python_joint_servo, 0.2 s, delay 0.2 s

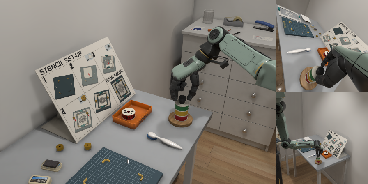R joints 58 0 98 35 -86 -72, 399 -275 114, 1 -1 -100, 96 26 0, 21, tips 20 28 148, 20 85 150, 8 52 90, -13 48 79. Torso joints 825. Camera 422 639 658, 14 -85 -50, -99 -17 0
arm.servo_j([1.006, 0.004, 1.707, 0.613, -1.496, -1.256])
arm.gripper.move(0.021)
arm.move_thumb(0.020, 0.028, 0.148)
arm.move_index(0.020, 0.085, 0.150)
arm.move_middle(0.008, 0.052, 0.090)
arm.move_ring(-0.013, 0.048, 0.079)
torso.move(0.825)

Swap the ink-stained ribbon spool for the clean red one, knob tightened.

arm.servo_j([0.965, 0.224, 1.434, 0.621, -1.864, -1.830])
arm.gripper.move(0.012)
arm.move_thumb(0.020, 0.037, 0.148)
arm.move_index(0.021, 0.077, 0.150)
arm.move_middle(0.008, 0.053, 0.090)
